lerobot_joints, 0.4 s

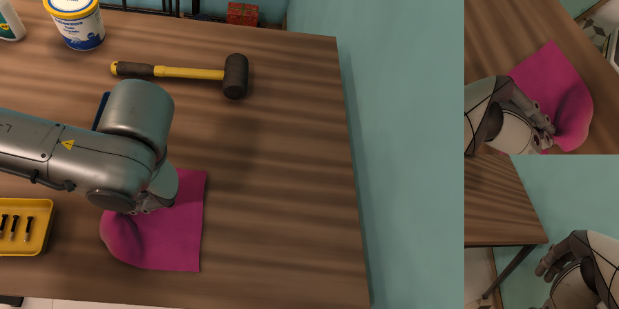R joints 14 -1 -59 127 -24 -115 50, 412 24 942, 0 0 -100, 100 1 0, 44, tips 14 21 134, 25 81 135, 6 81 135, -11 81 131. L joints 40 69 -60 110 71 -78 6, 492 412 863, -49 43 -76, -55 52 65, 0, tips 18 -44 134, 26 -57 137, 6 -58 135, -12 -52 131. Torso joints 792. Camera 459 176 1414, 38 30 -87, 75 -66 9
{"right_j1.pos": 14.1, "right_j2.pos": -1.3, "right_j3.pos": -58.8, "right_j4.pos": 126.8, "right_j5.pos": -24.0, "right_j6.pos": -114.9, "right_j7.pos": 49.7, "right_grip.pos": 42, "right_thumb_x.pos": 13.8, "right_thumb_y.pos": 21.2, "right_thumb_z.pos": 133.7, "right_index_x.pos": 24.5, "right_index_y.pos": 80.7, "right_index_z.pos": 135.3, "right_middle_x.pos": 6.5, "right_middle_y.pos": 81.0, "right_middle_z.pos": 135.0, "right_ring_x.pos": -11.2, "right_ring_y.pos": 81.4, "right_ring_z.pos": 131.5, "left_j1.pos": 39.6, "left_j2.pos": 68.9, "left_j3.pos": -60.1, "left_j4.pos": 109.7, "left_j5.pos": 71.2, "left_j6.pos": -78.5, "left_j7.pos": 5.8, "left_grip.pos": 0, "left_thumb_x.pos": 17.5, "left_thumb_y.pos": -44.3, "left_thumb_z.pos": 134.2, "left_index_x.pos": 26.2, "left_index_y.pos": -57.4, "left_index_z.pos": 136.5, "left_middle_x.pos": 6.0, "left_middle_y.pos": -58.4, "left_middle_z.pos": 134.5, "left_ring_x.pos": -11.6, "left_ring_y.pos": -51.8, "left_ring_z.pos": 131.2, "t1.pos": 791.8}

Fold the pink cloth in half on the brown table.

{"right_j1.pos": 14.1, "right_j2.pos": -1.3, "right_j3.pos": -58.8, "right_j4.pos": 126.9, "right_j5.pos": -23.9, "right_j6.pos": -114.9, "right_j7.pos": 49.7, "right_grip.pos": 42, "right_thumb_x.pos": 14.2, "right_thumb_y.pos": 21.1, "right_thumb_z.pos": 133.7, "right_index_x.pos": 24.4, "right_index_y.pos": 80.2, "right_index_z.pos": 135.3, "right_middle_x.pos": 6.5, "right_middle_y.pos": 81.0, "right_middle_z.pos": 135.0, "right_ring_x.pos": -11.3, "right_ring_y.pos": 81.1, "right_ring_z.pos": 131.4, "left_j1.pos": 47.5, "left_j2.pos": 59.9, "left_j3.pos": -66.1, "left_j4.pos": 100.7, "left_j5.pos": 73.1, "left_j6.pos": -93.8, "left_j7.pos": 7.0, "left_grip.pos": 0, "left_thumb_x.pos": 22.5, "left_thumb_y.pos": -83.1, "left_thumb_z.pos": 112.1, "left_index_x.pos": 19.2, "left_index_y.pos": -32.0, "left_index_z.pos": 124.1, "left_middle_x.pos": 5.6, "left_middle_y.pos": -47.7, "left_middle_z.pos": 128.8, "left_ring_x.pos": -11.6, "left_ring_y.pos": -51.7, "left_ring_z.pos": 131.2, "t1.pos": 791.8}
